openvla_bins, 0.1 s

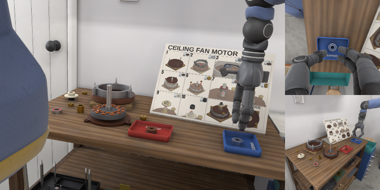R 297 75 813, -6 96 27, 24 -24 94, 32, tips 0 -28 177, 15 26 178, -15 27 178. Base. Camera 350, 7 -96 -26

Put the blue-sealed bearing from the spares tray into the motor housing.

127 133 129 128 126 128 55 128 128 128 128 128 128 128 128 128 128 128 128
